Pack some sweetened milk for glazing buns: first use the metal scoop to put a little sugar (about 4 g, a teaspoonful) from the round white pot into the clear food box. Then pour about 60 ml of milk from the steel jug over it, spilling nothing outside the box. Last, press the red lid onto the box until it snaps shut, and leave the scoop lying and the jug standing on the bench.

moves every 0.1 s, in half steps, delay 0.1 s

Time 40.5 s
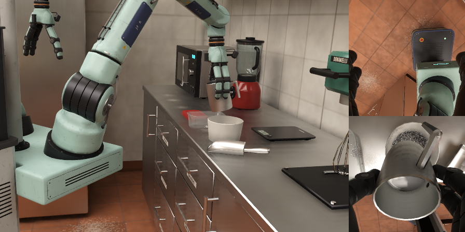C514 R547564623510599493518492402074t500449676i515547678m485545678e485473564 L368536647500600500586500448152t500592677i515409678m485409678e300465590

R503504592500492484500
R500506583501494478500
R498510571501496474500
R496514555501496472500
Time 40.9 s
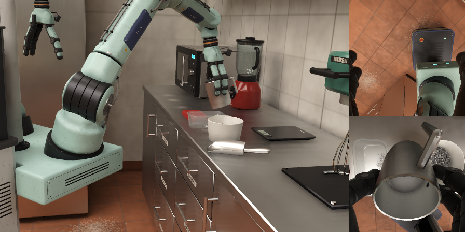C514 R547566643523597494522489403074t500449676i515547678m485545678e480480577 L368536647500600500586500448152t500592677i515409678m485409678e300465590

R495516541501498472500e448504536
R495514527501500472500e441502533
R494512521501500472500
R494514519501500472500
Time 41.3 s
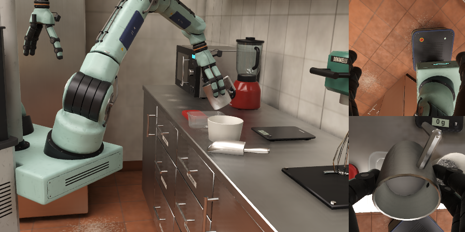C514 R547569651542591494520484403074t500449676i515547678m485545678e469482585 L368536647500600500586500448152t500592677i515409678m485409678e300465590

R494514519501500474500
R494512517499500478500
R495510513500500480500
R497508508500498486500
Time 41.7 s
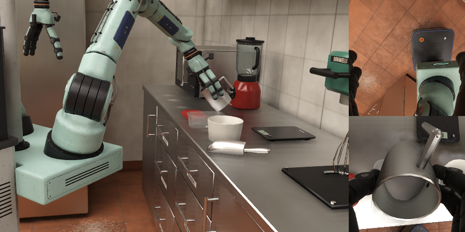C514 R546573655557582494517481403074t500449676i515547678m485545678e460484590 L368536647500600500586500448152t500592677i515409678m485409678e300465590

R498504504499498490500
R498500502499500494500
hold
hold
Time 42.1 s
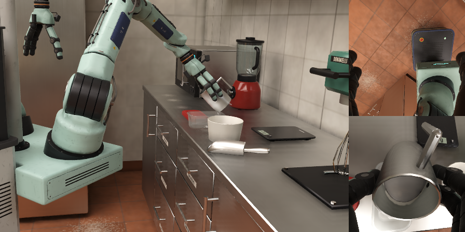C514 R546574657562578494516480403074t500449676i515547678m485545678e458485592 L368536647500600500586500448152t500592677i515409678m485409678e300465590

R500498500
hold
hold
hold
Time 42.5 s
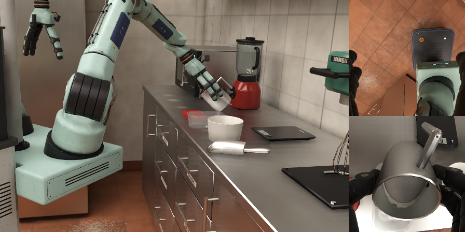C514 R546574657562578494516480403074t500449676i515547678m485545678e458485592 L368536647500600500586500448152t500592677i515409678m485409678e300465590

hold
hold
hold
hold
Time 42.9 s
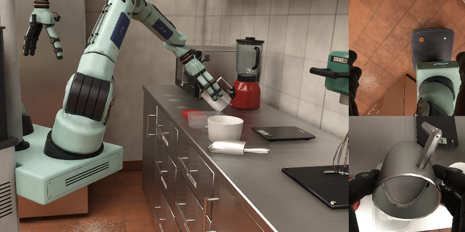C514 R546574657562578494516480403074t500449676i515547678m485545678e458485592 L368536647500600500586500448152t500592677i515409678m485409678e300465590

hold
hold
hold
hold
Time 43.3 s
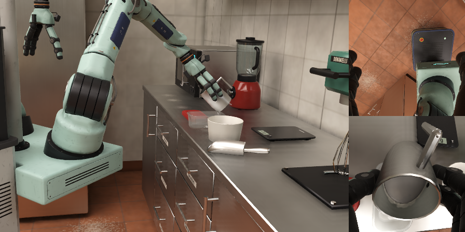C514 R546574657562578494516480403074t500449676i515547678m485545678e458485592 L368536647500600500586500448152t500592677i515409678m485409678e300465590

R502498500500500498500
R504498502500500496500
R504500504501500494500
R503500506501500490500
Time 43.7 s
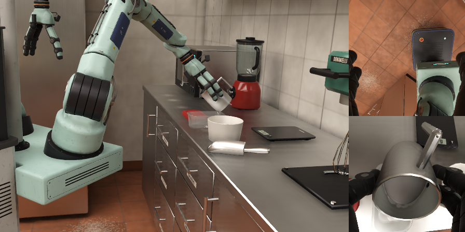C514 R547574657563577494516480403074t500449676i515547678m485545678e457486593 L368536647500600500586500448152t500592677i515409678m485409678e300465590

R502500504501500488500
R504500504499500488500
R504502502499500488500
R504502504501500488500
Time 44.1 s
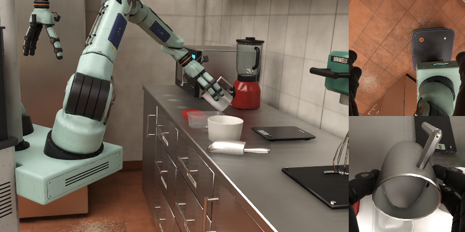C514 R548574658569572494514479403074t500449676i515547678m485545678e453488596 L368536647500600500586500448152t500592677i515409678m485409678e300465590

R500500502501500488500
R498502500499500488500
R498502500499500488500
R496504500501500488500
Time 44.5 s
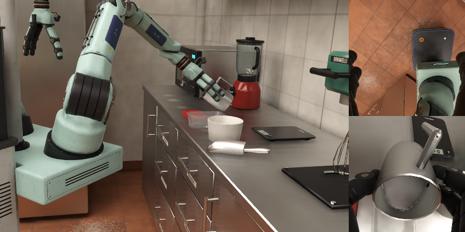C514 R548575658575566494512477403074t500449676i515547678m485545678e448491598 L368536647500600500586500448152t500592677i515409678m485409678e300465590

R496504498501500488500
R496502498501500488500
R498502500499500488500
R498502500499500488500
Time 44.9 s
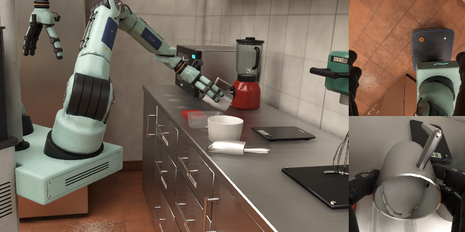C514 R548576658580559495511477403074t500449676i515547678m485545678e442494601 L368536647500600500586500448152t500592677i515409678m485409678e300465590

R496504500501500488500
R496504498501500488500
R496504498499500488500e464530516
R496504498499500488500
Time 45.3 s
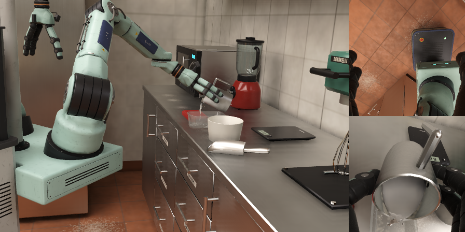C514 R547577658585553494509476403074t500449676i515547678m485545678e435499604 L368536647500600500586500448152t500592677i515409678m485409678e300465590

R496504500501500488500e462534517
R496502500501500490500e464534516
R498500500499500492500
R498500498e481520508
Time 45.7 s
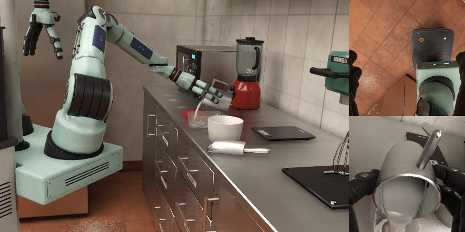C514 R547578658589546495507475403074t500449676i515547678m485545678e428506607 L368536647500600500586500448152t500592677i515409678m485409678e300465590

R498500498500500498500
hold
R500498500
hold
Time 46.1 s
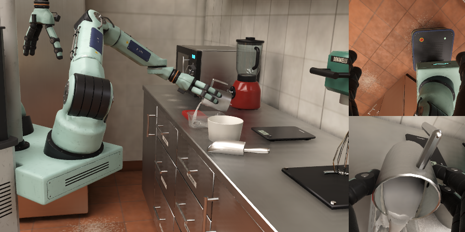C514 R547578658589545494507475403074t500449676i515547678m485545678e427507607 L368536647500600500586500448152t500592677i515409678m485409678e300465590

R502496500500500504500
R502492500501500508500e513484494
R504490500500500516500e527472489
R506488499501500522500e544456481
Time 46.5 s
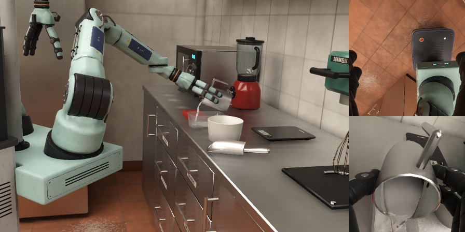C514 R547577658587549494508475403074t500449676i515547678m485545678e430504606 L368536647500600500586500448152t500592677i515409678m485409678e300465590

R506486499501500526500
R506486499501500524500
R504488500500500518500
R502492500499500512500
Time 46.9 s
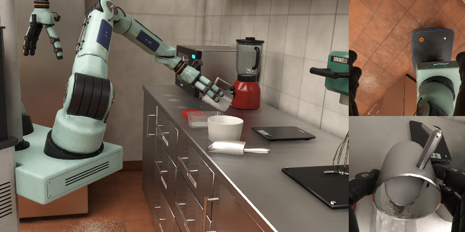C514 R548575658577563494512477403074t500449676i515547678m485545678e441494601 L368536647500600500586500448152t500592677i515409678m485409678e300465590

R500494500501500508500
hold
hold
R500500500
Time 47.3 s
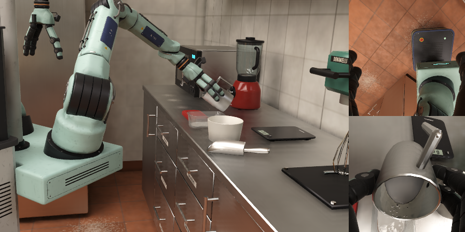C514 R548575658574567495513478403074t500449676i515547678m485545678e444493600 L368536647500600500586500448152t500592677i515409678m485409678e300465590

hold
hold
hold
hold
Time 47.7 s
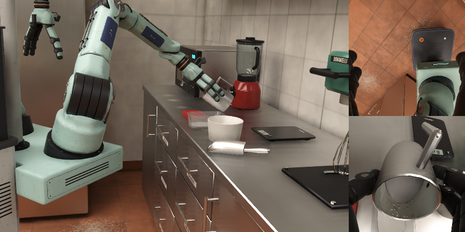C514 R548575658574567495513478403074t500449676i515547678m485545678e444493600 L368536647500600500586500448152t500592677i515409678m485409678e300465590

hold
hold
hold
hold
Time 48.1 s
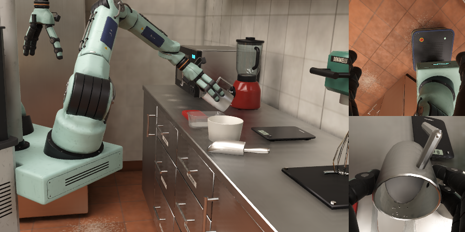C514 R548575658574567495513478403074t500449676i515547678m485545678e444493600 L368536647500600500586500448152t500592677i515409678m485409678e300465590

R499494494500500504500
R501490490499500512500
R502482480501500526500
R503476473500500536500
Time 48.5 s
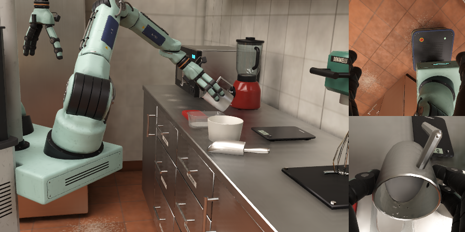C514 R548574657569572494514478403074t500449676i515547678m485545678e450488596 L368536647500600500586500448152t500592677i515409678m485409678e300465590

R504470469501500542500
R504470467501500546500
R503468459502502548500
R502470447501502546500
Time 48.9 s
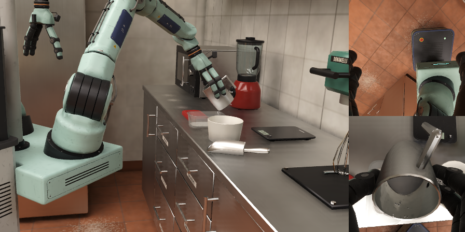C514 R548569650544590494520484403074t500449676i515547678m485545678e468481585 L368536647500600500586500448152t500592677i515409678m485409678e300465590

R499474424501504542500
R497480402502506538500
R495486390501508528500
R493492386500508518500
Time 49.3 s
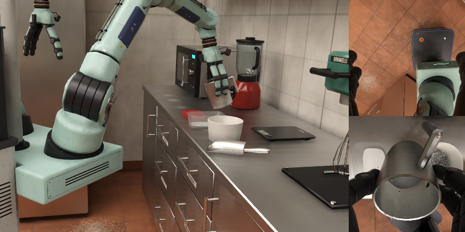C514 R548564632516599495520491402074t500449676i515547678m485545678e479474570 L368536647500600500586500448152t500592677i515409678m485409678e300465590

R491496386499508512500
R493498386499508508500
R497500384499510506500
R499500385501510506500
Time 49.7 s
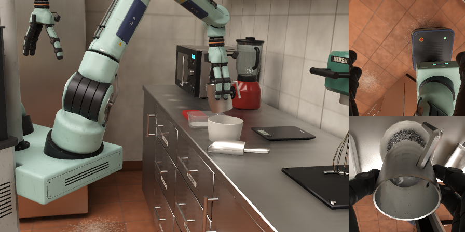C514 R546564608508599494515493401074t500449676i515547678m485545678e479465552 L368536647500600500586500448152t500592677i515409678m485409678e300465590

R499500387501510508500
R501500385499510506500
R503500387499508506500
R505500389499508506500
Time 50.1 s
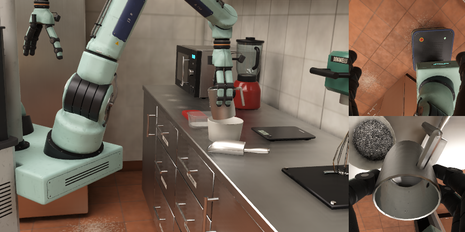C514 R546565583503600495508495400074t500449676i515547678m485545678e481461533 L368536647500600500586500448152t500592677i515409678m485409678e300465590

R511500386499510506500
R513500386501510506500
R513500388501510506500
R515500388501510506500
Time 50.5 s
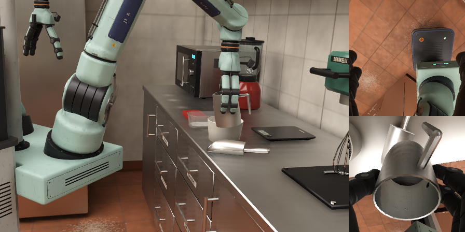C514 R549565559499600496502496400074t500449676i515547678m485545678e482460515 L368536647500600500586500448152t500592677i515409678m485409678e300465590

R517500389501508506500
R519500389501508506500
R523498389499510506500
R526498390499510506500
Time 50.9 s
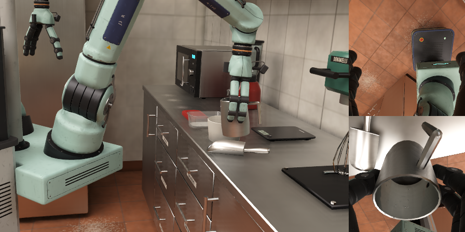C514 R553566535494600497495497400074t500449676i515547678m485545678e482461505 L368536647500600500586500448152t500592677i515409678m485409678e300465590

R528500392501510506500
R528502392501508506500
R527502404500508504500
R527500416500508504500
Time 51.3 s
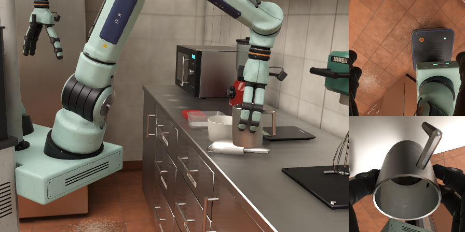C514 R559566511489599499489498401074t500449676i515547678m485545678e486462510 L368536647500600500586500448152t500592677i515409678m485409678e300465590

R527498422500506504500
R527500424500506502500
R526500427500506502500
R526500427500506504500
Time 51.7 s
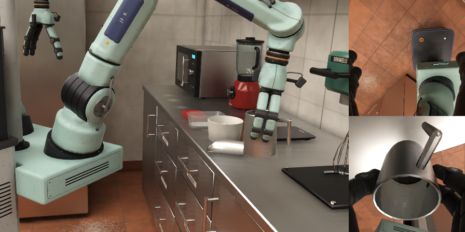C514 R565566495486599501484499401074t500449676i515547678m485545678e496467517 L368536647500600500586500448152t500592677i515409678m485409678e300465590

R528500426500506504500
R530500426500506502500e561546505
R531500424500508502500e567556504
R533500420500508502500e578570499
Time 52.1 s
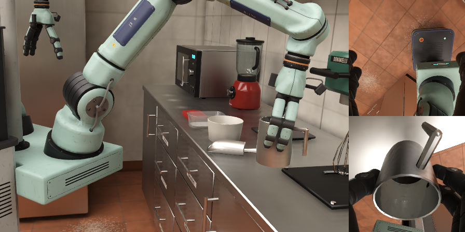C514 R571567479483599503479499402074t500449676i515547678m485545678e510478519 L368536647500600500586500448152t500592677i515409678m485409678e300465590

R534504415500508504500e581580485
R533524422500506504500e571580468
R528548432500506502500e553570458
R515566458e533546468
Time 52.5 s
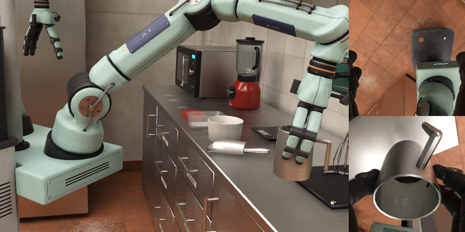C514 R578571462480598505474500403074t500449676i515547678m485545678e525495513 L368536647500600500586500448152t500592677i515409678m485409678e300465590

R506574483
R502572500500500498500
R500564504
R500548502
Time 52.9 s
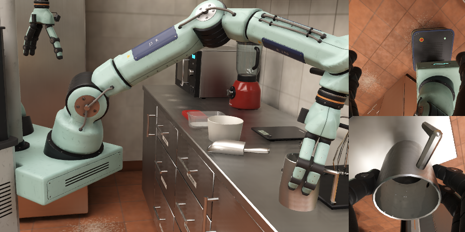C514 R580586458479598506473500404074t500449676i515547678m485545678e529502512 L368536647500600500586500448152t500592677i515409678m485409678e300465590

R498530500
R498514500
R498508502
hold
